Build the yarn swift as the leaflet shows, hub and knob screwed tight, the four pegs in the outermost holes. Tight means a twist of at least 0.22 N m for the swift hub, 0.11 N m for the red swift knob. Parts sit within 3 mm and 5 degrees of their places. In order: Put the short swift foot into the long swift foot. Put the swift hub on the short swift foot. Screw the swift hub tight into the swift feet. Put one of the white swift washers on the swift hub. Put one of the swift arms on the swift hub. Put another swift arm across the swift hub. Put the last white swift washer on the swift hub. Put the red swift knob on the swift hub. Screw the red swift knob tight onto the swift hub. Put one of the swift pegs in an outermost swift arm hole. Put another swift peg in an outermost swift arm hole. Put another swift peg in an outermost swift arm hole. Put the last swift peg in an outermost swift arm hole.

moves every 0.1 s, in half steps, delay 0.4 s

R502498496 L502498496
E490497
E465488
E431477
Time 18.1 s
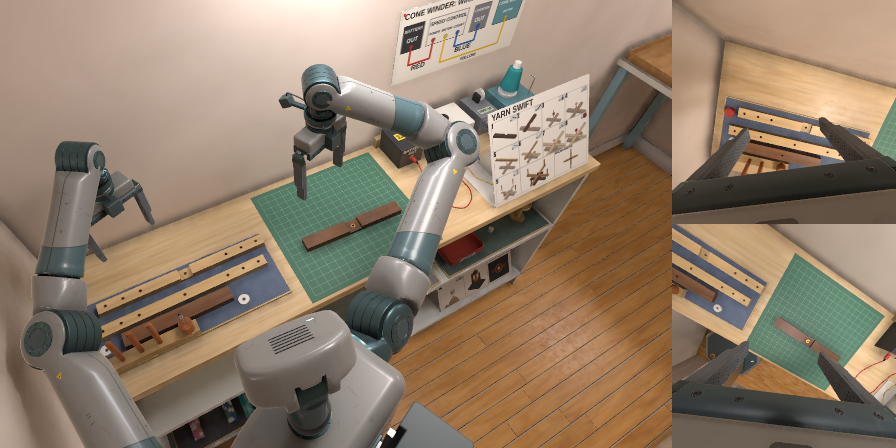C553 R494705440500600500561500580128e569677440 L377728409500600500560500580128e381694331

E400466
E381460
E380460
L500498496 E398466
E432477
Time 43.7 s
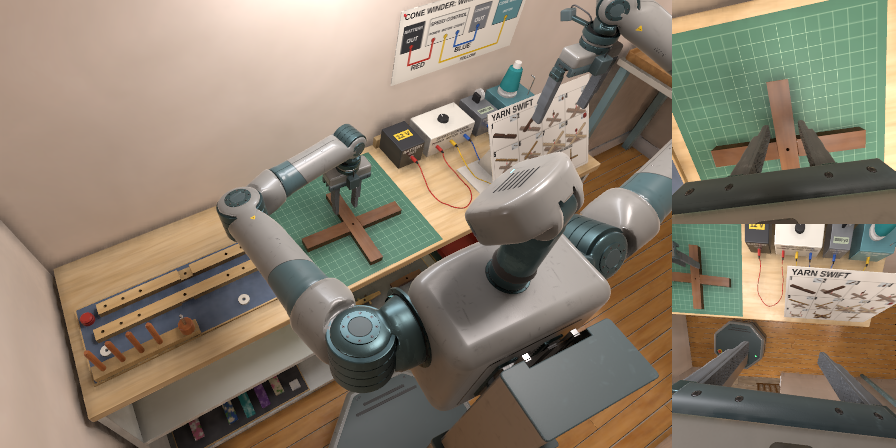C553 R636673468500600500590500543128e703644433 L511765467500600500588500547052e452697406

L490488487500498500500e490488496
R493502496500502500500 L480476474500494500500
R486510494499506499500 L469464463500490500500
R472522494494514497500 L452452449500484500500
R458536494492522497500 L438442438500478500500
R439552493487530496500 L425448425500472500500
R424566491484536496500 L415458415500468500500
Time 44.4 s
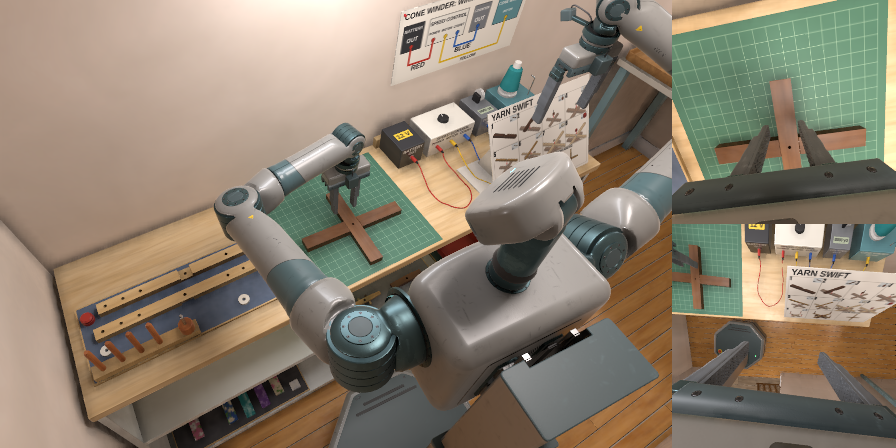C553 R636673468500600500590500543128e703644433 L510764466500600500588500547052e450696405

R412574491482542496500 L410474406499464499500
R405580493483544497500e443476548 L404486401499462499500e415492401
R402584493482546499500e440480548 L403490399497460500500
R402584493482546501460e439486549 L404490401497460500500
R404584491480548503460e439494549 L404490404497460500500
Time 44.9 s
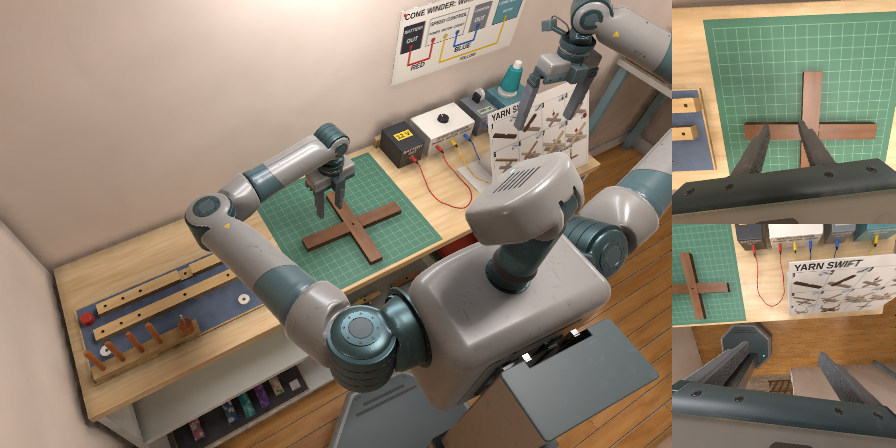C553 R628679467502600494595500530128e698642438 L500754455500600501581500559052e437692394

R404582494480548503460 L404490404500460500500
R401584494482548504472 L403492402500460500500
R400584495482546507500 L401490401500460500500
R397584495483546508500 L400490399497460500500
R398582497483546508500e443522545 L403490399497460500500
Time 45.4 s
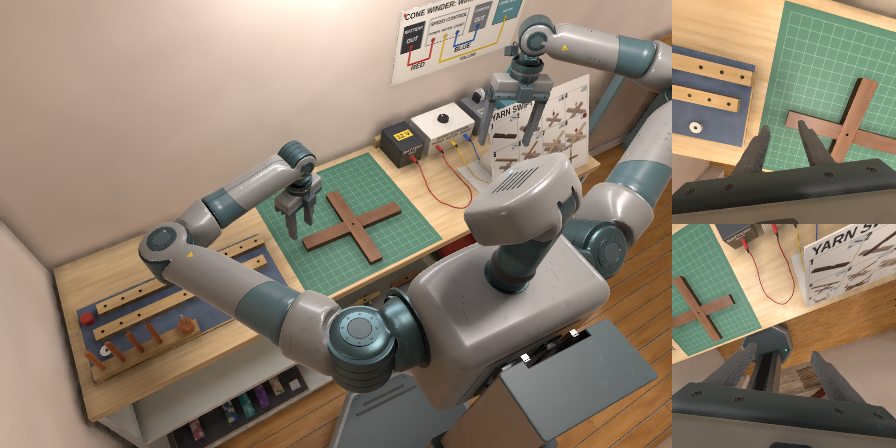C553 R607698466500598479600500496088e686638448 L478751434500600500560500580052e420690372

R398582497482548510500e446526542 L403490399497460500500
R398582497483548511500e449530539 L403490399500460500500
R398582500484548513500e449538539 L403490396500460500500
R397580501486548514500e452542537 L406490396500460500500
R397580501486548514500e453546535 L404490398499460501500
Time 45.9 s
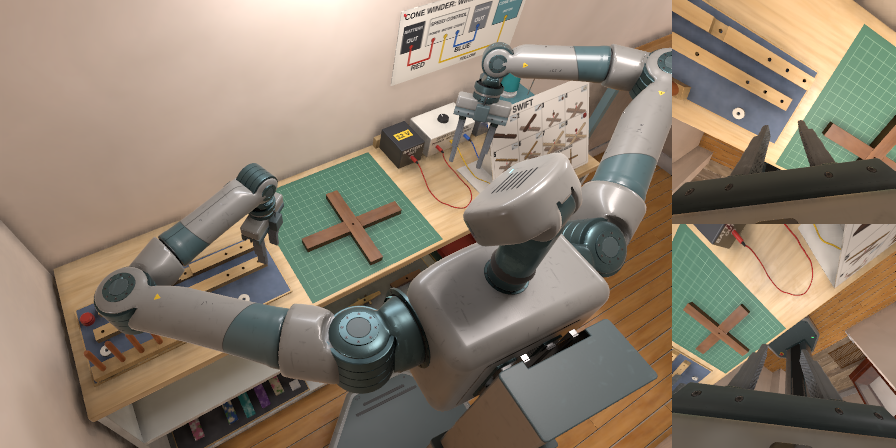C553 R587716465488594468593499464060e674641458 L458749414500600500535500594052e409688345

R398582503487548516500e455552534 L404492401499460501500
R401588505487546518500e453556532 L403492402499460501500
R405592507489544520500 L404496404500460500500
R418596508490540518500 L410512412500464500500
R432594508491534517500 L421532423500470500500
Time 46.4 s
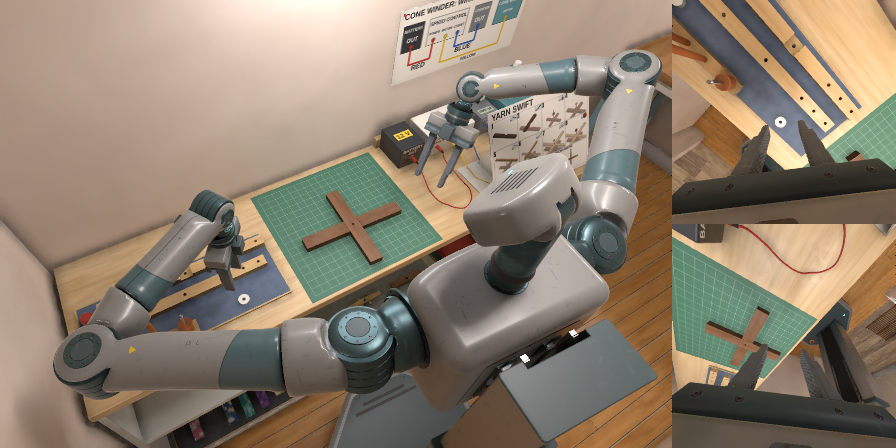C553 R566733465470588464576499435060e664648466 L438748393500600501507499600052e406683314

R448586510493526516500 L438548443499480501500
R462574510496518513500 L455552463499488501500
R475556508499512510500 L470542479
R483538506 L482530487
R492520503499504504500 L490516493500498500500
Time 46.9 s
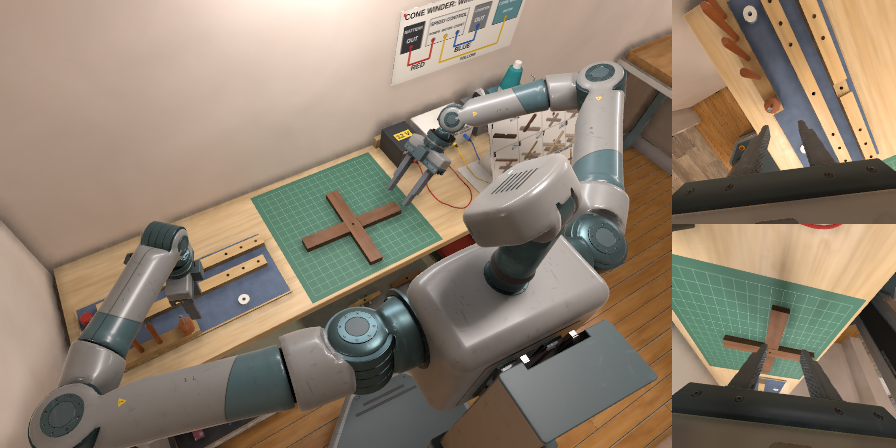C553 R548750466453582467556499417060e655659472 L421748376501600501482499598052e409678290

hold
hold
hold
hold
hold
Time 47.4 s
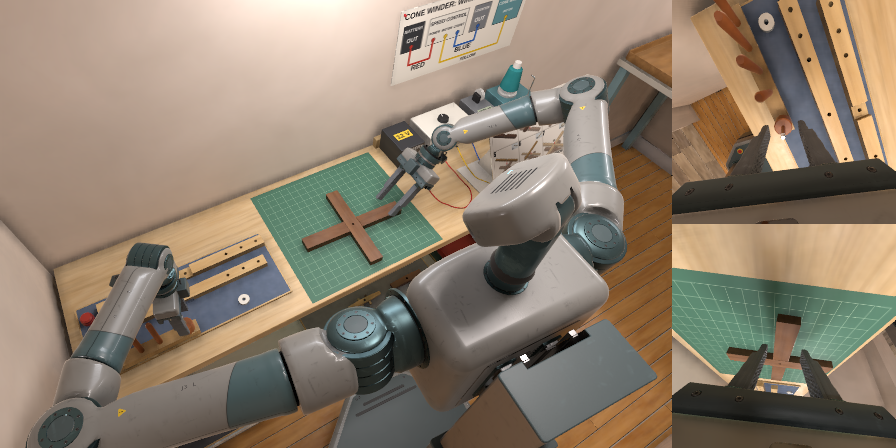C553 R541763468444577470547500412060e652669474 L412758370500600500475500597052e411677285

hold
R504496499 L506496500
R506496497
hold
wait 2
R501504499 L503504500
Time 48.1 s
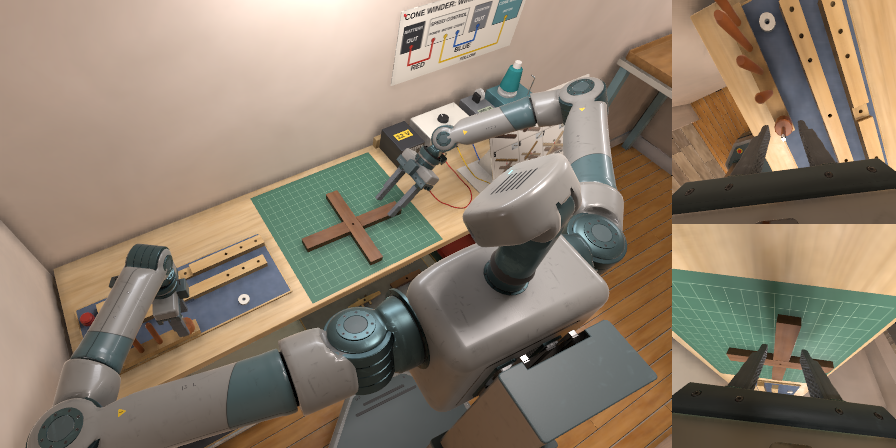C553 R541764468443576470547500412060e652670473 L412758370501600500474500597052e411677286

R501510499 L504510499
R501518499 L503520497
R501524499 L503526497
R503528500 L503530497
R503528500 L503532497
R501524501e490512504 L503528497
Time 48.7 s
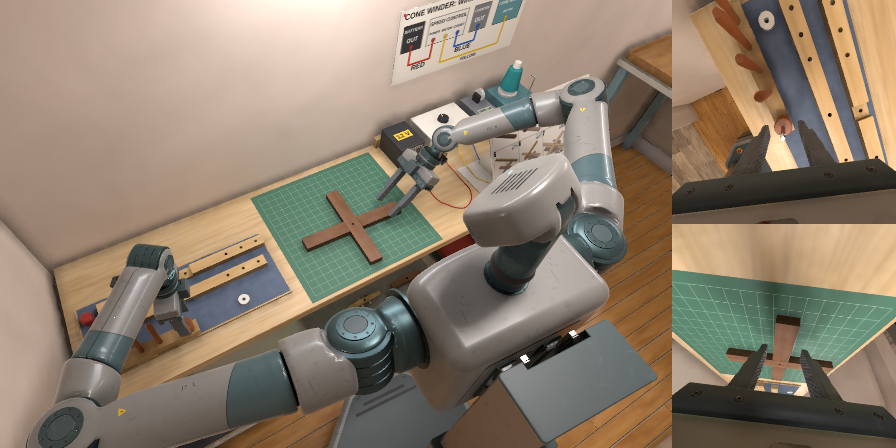C553 R541764468443576470547500412060e652670473 L412759370501600500474500597052e411678286

R501518501 L503522497
hold
hold
hold
hold
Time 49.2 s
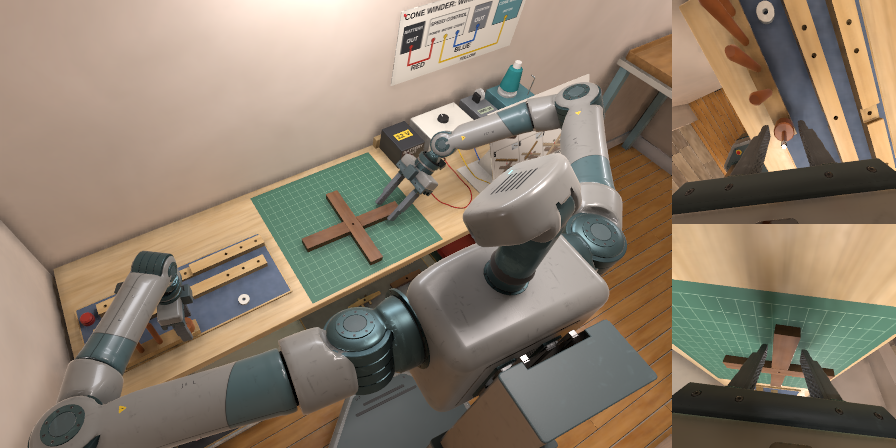C553 R541770468443576470547500412060e651674474 L412765370501600500474500597052e411679286

hold
R501500499500500500493 L501498499501500501493
hold
L503498500
R501498499500500500493 L503498500500500500493
hold
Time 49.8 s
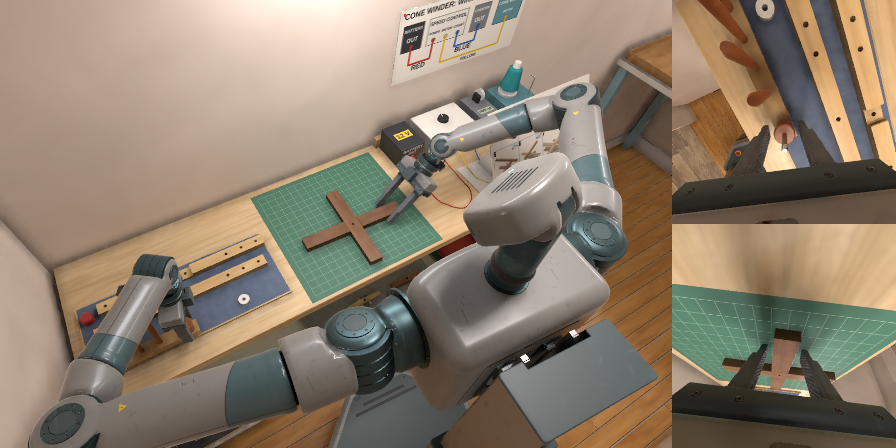C553 R541771468443576470547500412060e650674474 L412767369501600500474500597052e410679287

R503498500501500501493 L501498499500500500493
hold
R503498500500500500493 L501498499500500500493
hold
hold
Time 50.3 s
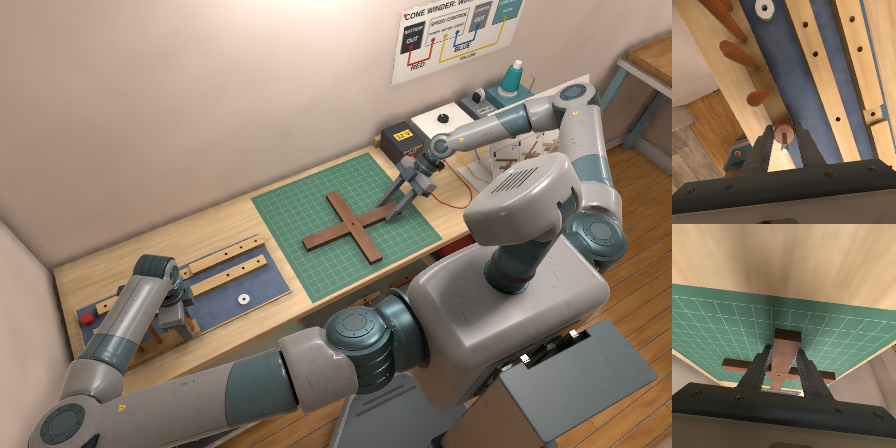C553 R541771468443576470547500412040e650674474 L412767370500600500474500597034e411679287

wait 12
L503490500
L503480500
L503462500
L504448501
L514436511
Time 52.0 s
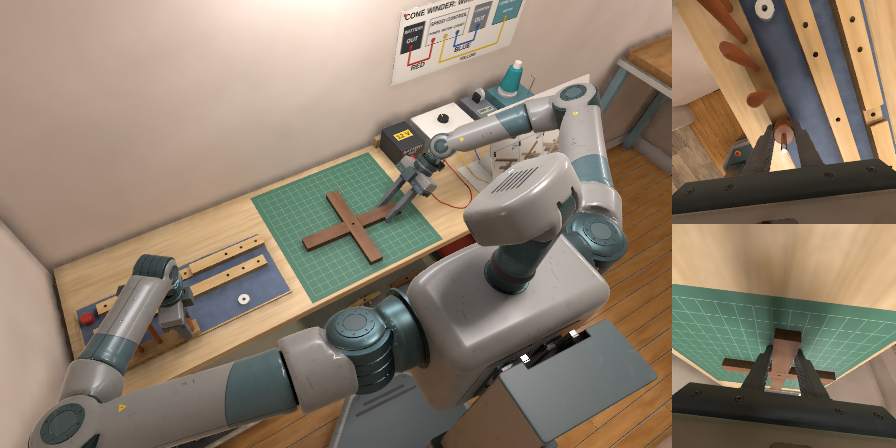C553 R541771468443576470547500412039e650674474 L412767370500600500474500597034e411679287

L531436523499498501500
L556452543
L582472560499496501500
L597486572500496500500e477522593
L603492578e480524610
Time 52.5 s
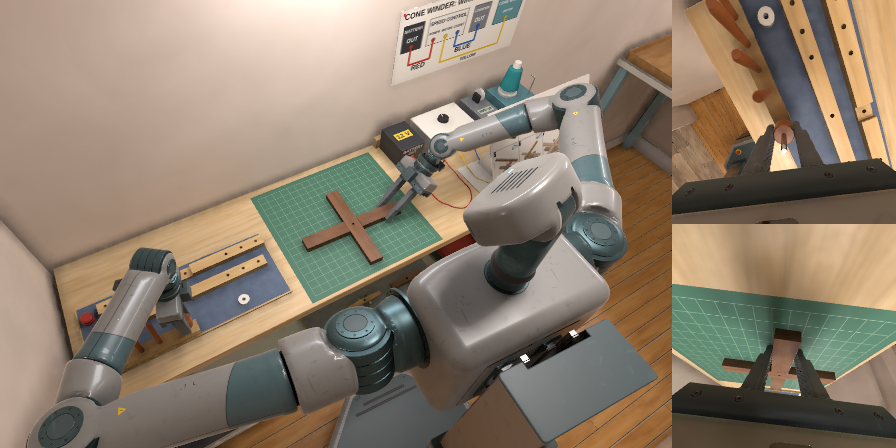C553 R541771468443576470547500412039e650674474 L412761370500600500474500597034e411677286

R503498497 L603494581501496499500
L603494584500496497500
L602496585501494499500
L602496585500494500500
L603496584
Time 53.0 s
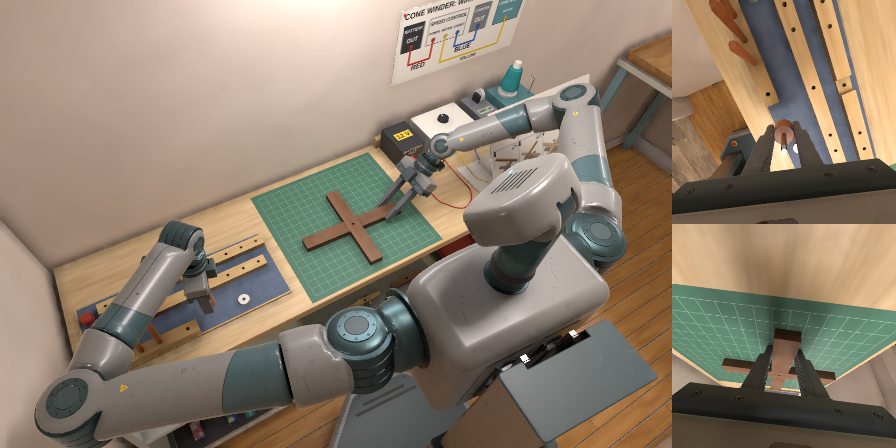C553 R541771468443576470547500412039e650674474 L428754382499600500472500596034e407681300

L604496582500496500500
L604496582501496499500e524520640
L606496581501496499500
L606496581501496499500
L606496578501496499500
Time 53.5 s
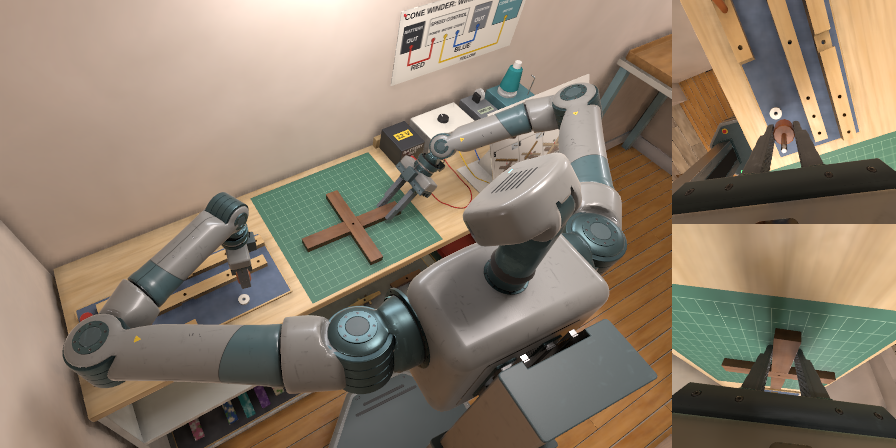C553 R541771468443576470547500411039e650674474 L448753400500600500469500595034e406687326

L603498578500496500500
L600498578500496500500
R501498499 L600498581501494501500e565510625
L602498582e569504620
L603498584503496500500
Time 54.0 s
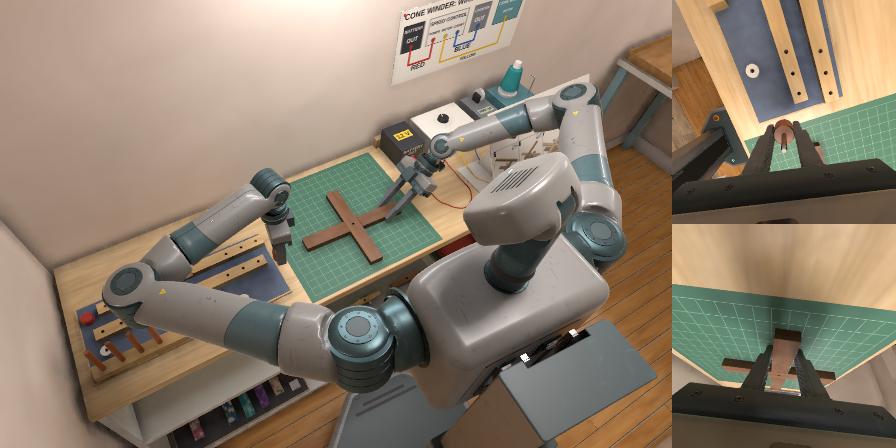C553 R541771468443576470547500412039e650674474 L469753417500600500466500594034e412691354

L603496584501496499500
L603498584501496499500
L603500581501496499500
L599510574503496500500
L587520562
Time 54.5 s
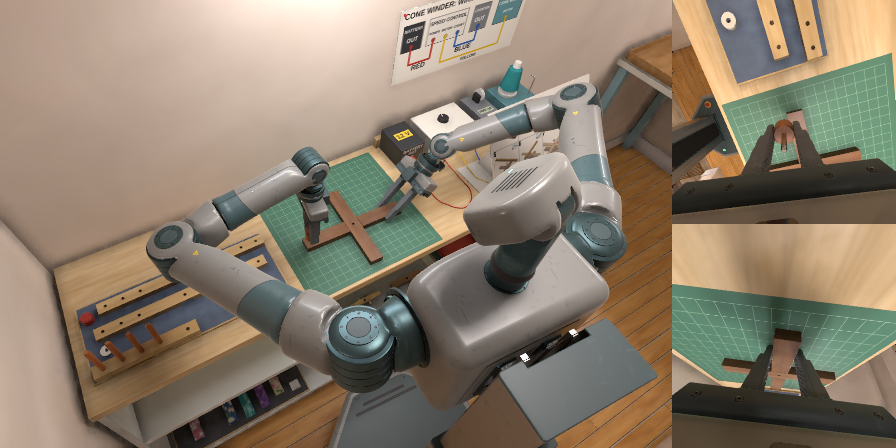C553 R541771468443576470547500412039e650674474 L490753434500600500463500593034e425693380

L571532545
L552538533
L534534520
L523524511
L511512506
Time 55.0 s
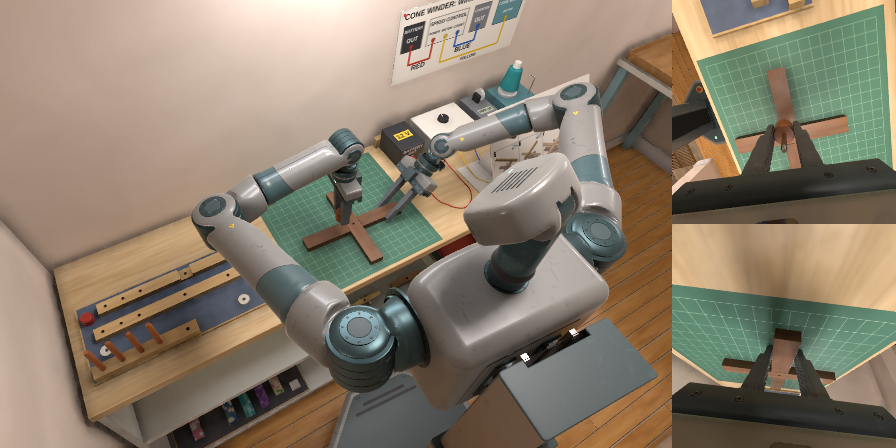C553 R541771468443576470547500412039e650674474 L510754450500600499460501592034e443695399

L506506500
hold
hold
hold
hold
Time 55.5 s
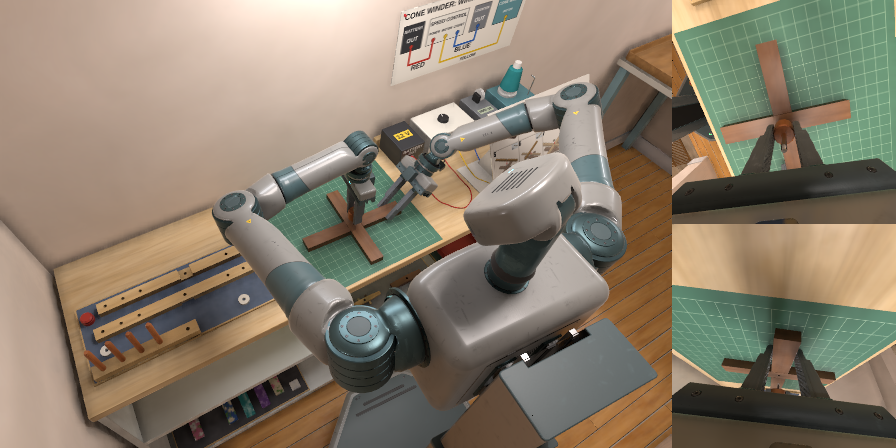C553 R541771468443577470547500412039e650674474 L518760455500600500460500592034e450699404

hold
L496498496
hold
L496498496
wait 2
L499504499500502500500
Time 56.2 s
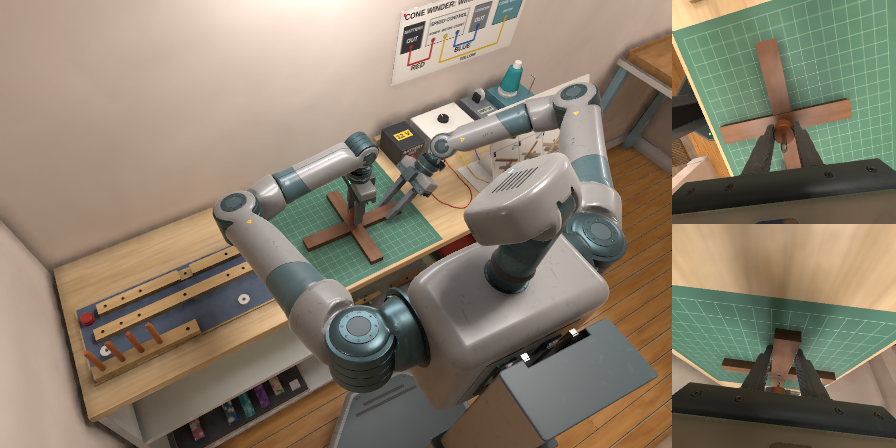C553 R541771468443576470547500412039e651674474 L518761455500600500460500592034e450699404

L499510499500506500500
L500516500500510500500e504502501
L500516500500512500500
L500512500
hold
hold
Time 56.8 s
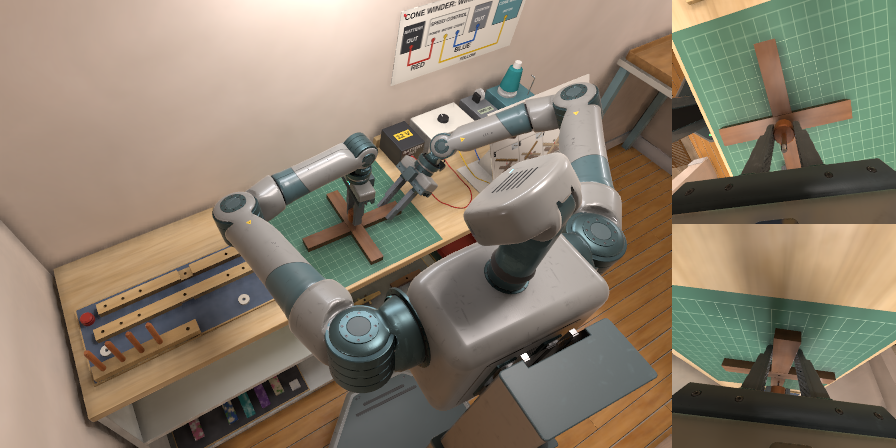C553 R541771468443576470547500412039e651674474 L518762455500600500461500592034e450700404

hold
hold
L500500497
L501502499
hold
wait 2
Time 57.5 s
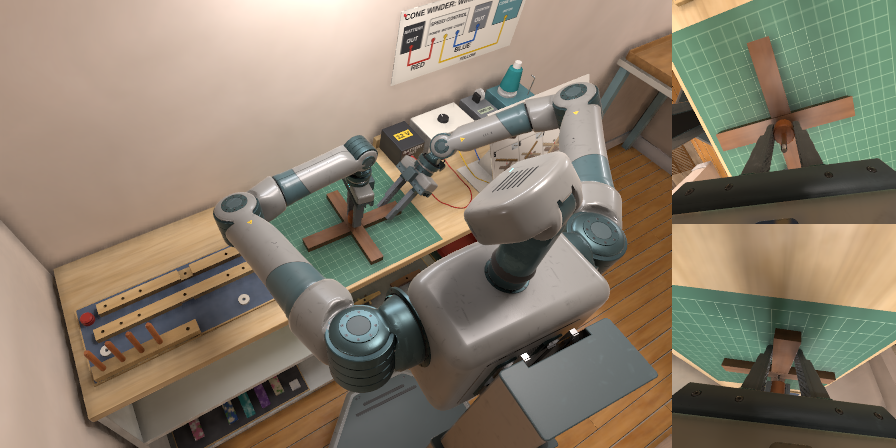C553 R541771468443576470547500412039e650674474 L518764456500600500466500594034e450700404

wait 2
L499500496
L500504497
L500508497
L499508499
L500508497
L500508497
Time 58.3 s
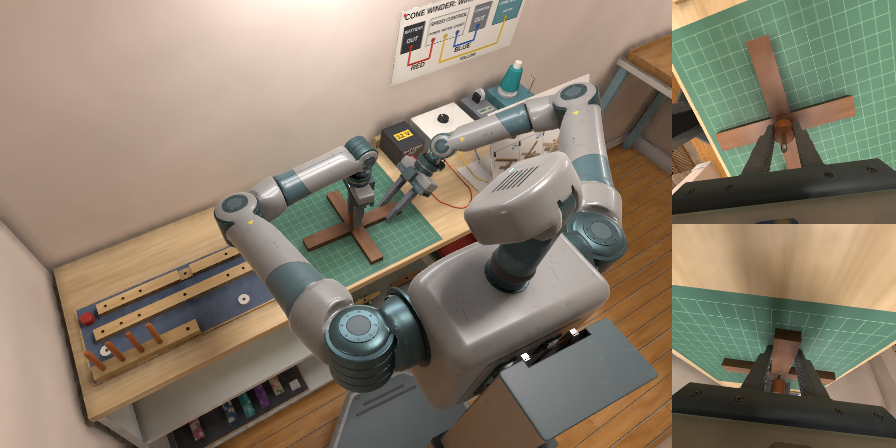C553 R541771468443576470547500412039e650674474 L518765456500600500466500594034e451700404

L500508497
L500508497
hold
hold
hold
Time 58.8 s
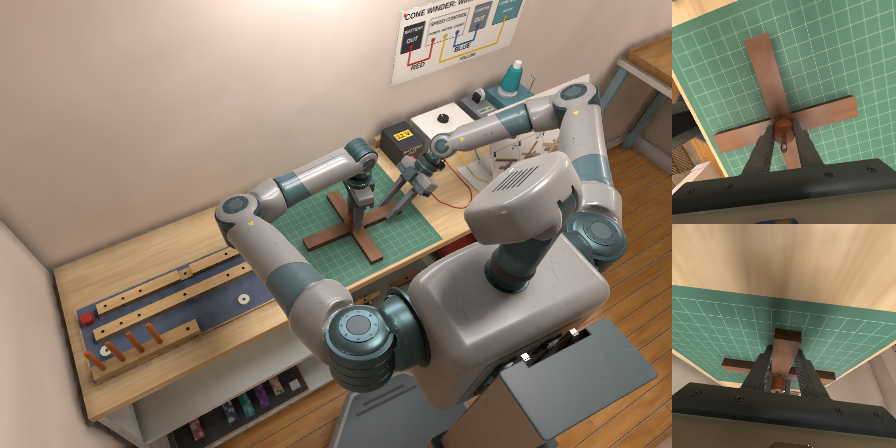C553 R541771468443576470547500412039e650674474 L518767456500600500466500594034e451701404

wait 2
L500502497500518500507
L500502497500540500500
L500502497500568500500
L500502497500590500500
L499502496500604500500e500482506
L499502496500612500500
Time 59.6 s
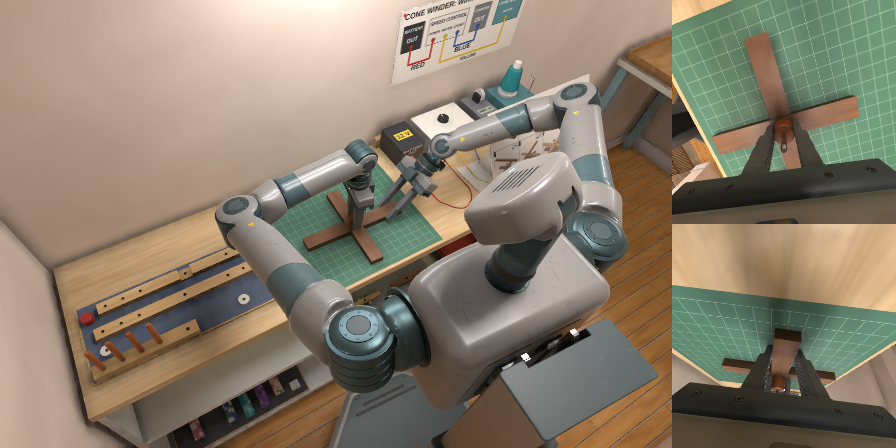C553 R542771468443577470547500412039e650674474 L518768456500600500467500594034e451702403

L499502496500614500500
L499502496500614500500e500480506
L499502496500614500500
L499502496500614500500
L499502496500614500500
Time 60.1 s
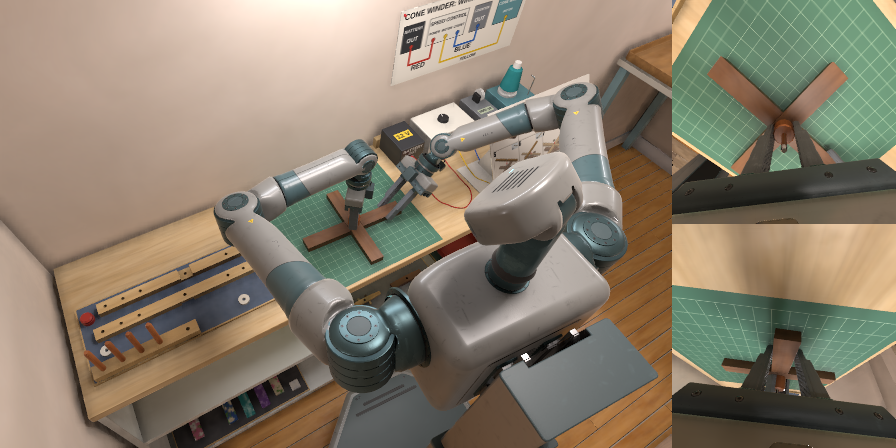C553 R542771468443577470547500412039e650674474 L518768456500600500526500597034e450699404

L499502496500614500500e503484506
L497504497500614500500
L497504497500614500500
L497504497500614500500
L497504497500614500500e501486504
